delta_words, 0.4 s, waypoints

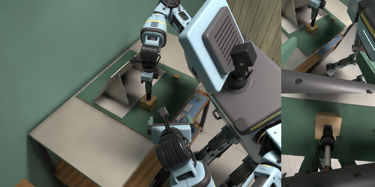R 35 955 927, 0 100 0, 28 0 96, 31. L 92 720 550, 6 48 88, 99 -10 -1, 110. Base. Camera 1103, 0 73 68, 100 0 0

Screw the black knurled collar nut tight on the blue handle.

R down 1 near 1 ccw 41 L right 0 B500500500
